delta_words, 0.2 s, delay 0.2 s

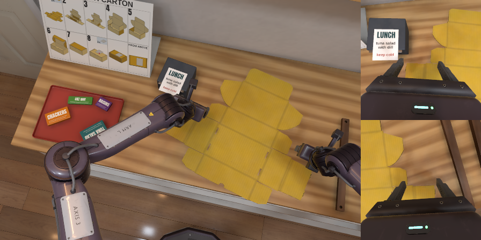R 444 1062 230, 16 94 30, 89 0 -46, 82. L 46 1034 406, 24 85 47, 89 0 -46, 92. Base. Camera 2023, 0 95 32, 100 0 0

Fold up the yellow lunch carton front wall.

R right 1 down 25 near 1 tipaway 0 close 52 L right 1 down 33 away 7 tipaway 0 close 62
